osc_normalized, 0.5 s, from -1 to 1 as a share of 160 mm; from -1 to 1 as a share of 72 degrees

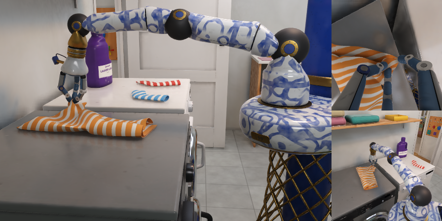R 527 -527 906, 13 -14 -98, -98 11 -14, 21, tips 0 -6 145, 32 19 147, -8 8 146. Camera 962 535 1181, -60 -75 -28, -78 63 -1

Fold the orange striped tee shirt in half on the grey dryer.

[-0.009, 0.004, -0.161, 0.000, 0.000, 0.000, 0.92, 0.000, 0.000, 0.000, 0.000, 0.000, 0.000, 0.000, 0.000, 0.000]
